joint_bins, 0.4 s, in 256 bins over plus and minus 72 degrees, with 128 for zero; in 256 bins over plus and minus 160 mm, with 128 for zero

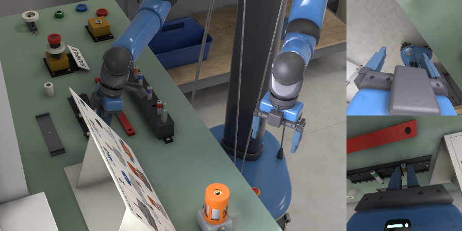R joints -9 24 67 -11 -80 47, 615 -174 880, 21 -16 -96, 61 79 0, 18. L joints 11 17 97 0 -114 -11, 518 299 982, 0 0 -100, 0 -100 0, 94. Torso joints 782. Base. Camera 1588 572 1980, -67 -35 -65, -49 87 2

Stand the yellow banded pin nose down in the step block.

128 128 129 128 128 128 0 128 128 128 128 128 128 255 128 128 128 128
